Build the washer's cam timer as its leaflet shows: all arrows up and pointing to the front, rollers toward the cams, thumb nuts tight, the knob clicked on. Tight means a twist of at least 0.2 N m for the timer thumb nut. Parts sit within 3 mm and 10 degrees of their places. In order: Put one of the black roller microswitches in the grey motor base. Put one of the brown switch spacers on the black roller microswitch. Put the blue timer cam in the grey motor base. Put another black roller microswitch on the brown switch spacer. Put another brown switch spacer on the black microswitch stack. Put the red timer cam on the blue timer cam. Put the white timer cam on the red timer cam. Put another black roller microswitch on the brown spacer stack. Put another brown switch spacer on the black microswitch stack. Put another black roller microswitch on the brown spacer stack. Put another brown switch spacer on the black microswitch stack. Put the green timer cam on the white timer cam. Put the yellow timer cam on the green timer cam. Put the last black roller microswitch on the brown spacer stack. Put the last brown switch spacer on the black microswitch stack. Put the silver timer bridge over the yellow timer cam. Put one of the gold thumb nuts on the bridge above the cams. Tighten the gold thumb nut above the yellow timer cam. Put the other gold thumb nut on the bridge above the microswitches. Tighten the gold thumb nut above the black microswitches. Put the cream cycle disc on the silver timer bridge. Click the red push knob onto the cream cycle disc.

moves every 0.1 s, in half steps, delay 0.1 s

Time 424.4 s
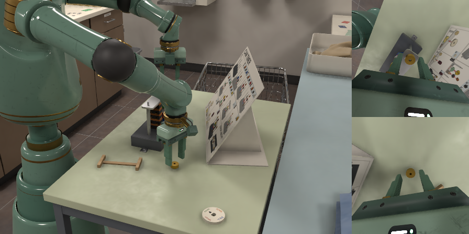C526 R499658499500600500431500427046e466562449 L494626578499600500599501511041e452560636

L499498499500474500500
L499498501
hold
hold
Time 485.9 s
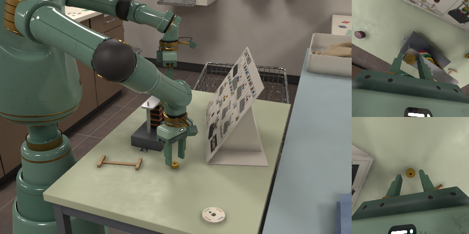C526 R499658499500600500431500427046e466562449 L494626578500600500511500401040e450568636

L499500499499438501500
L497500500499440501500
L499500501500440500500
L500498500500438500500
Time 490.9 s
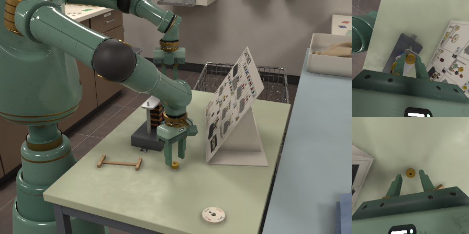C526 R499658499500600500431500427046e466562449 L494626578500600499599500489026e451561636

L500500500499580499500
L500500500500580500500
L499500499501580499500
L499500499500580497500
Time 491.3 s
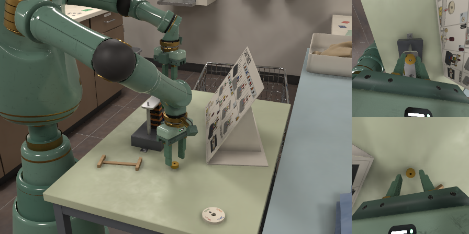C526 R499658499500600500431500427046e466562449 L494626578499600499576500435026e451565636

L500500500499580499500
L500498500499580499500
L499498499500578497500
L497500500500580497500
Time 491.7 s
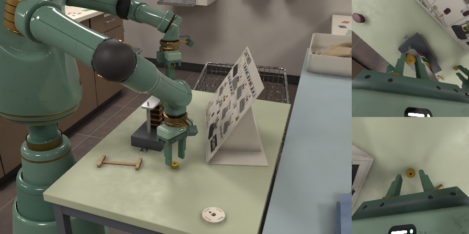C526 R499658499500600500431500427046e466562449 L494626578500600499526500403027e450568636

L497500500500582500500
L500500500500578500500
L500500500500580500500
L500500500499580499500
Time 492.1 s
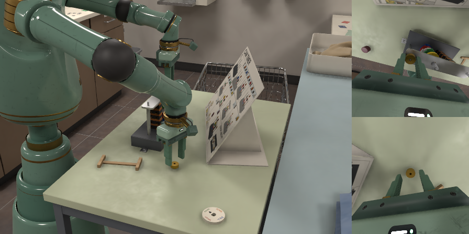C526 R499658499500600500431500427046e466562449 L494626578500600500467500405027e449570635

L499500499499580499500
L497500500500580500500
L497500500500580500500
L499500499500566500500
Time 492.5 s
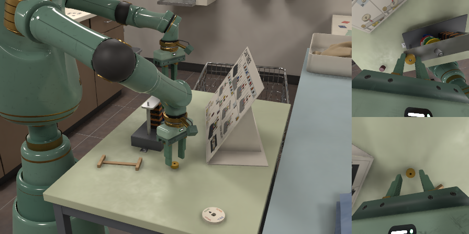C526 R499658499500600500431500427046e466562449 L494626578501600500420500440027e448573635

L499500499500534500500
hold
hold
L500500500500500500514
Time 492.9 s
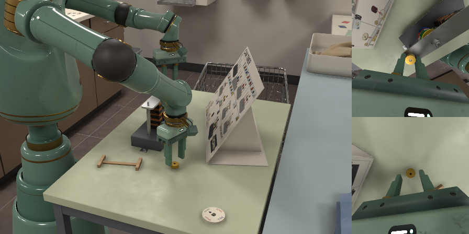C526 R499658499500600500431500427046e466562449 L494626578501600500406501467026e448574634

hold
hold
L499498501
hold
hold
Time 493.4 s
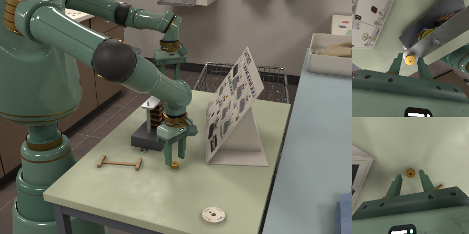C526 R499658499500600500431500427046e466562449 L494626578501600500406500467040e448574634

hold
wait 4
L499498499500488500500
L499498499500464500500
L500500500500446500500
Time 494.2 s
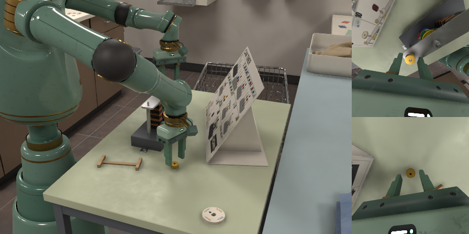C526 R499658499500600500431500427046e466562449 L494626578501600500408500460040e448574634

L499500501500440500500
L497500500499438501500
L497498500500438500500
L499498501500438500500
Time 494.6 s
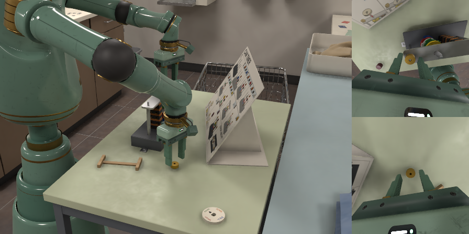C526 R499658499500600500431500427046e466562449 L494626578500600500435500424040e449572635

L500498500500438500500
L500500500499438501500
L499498499499440501500
L499498501500440500500
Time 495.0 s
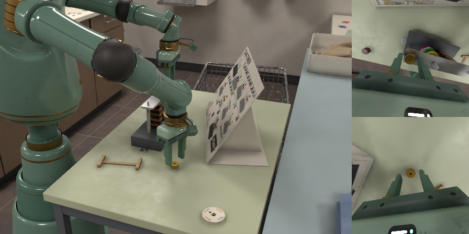C526 R499658499500600500431500427046e466562449 L494626578500600499477499403040e449570636

L499500501500438500500
L499500499500438500500
L499498499500440500500
L499498499500438500500
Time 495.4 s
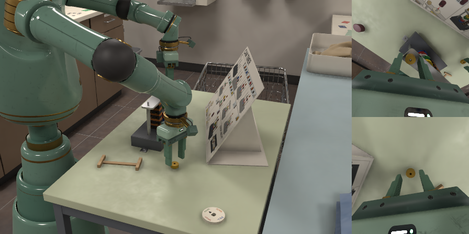C526 R499658499500600500431500427046e466562449 L494626578500600500523500403040e450568636

L499500501500438500500
L499500501499438501500
L500498500499440501500
L500498500500438500500
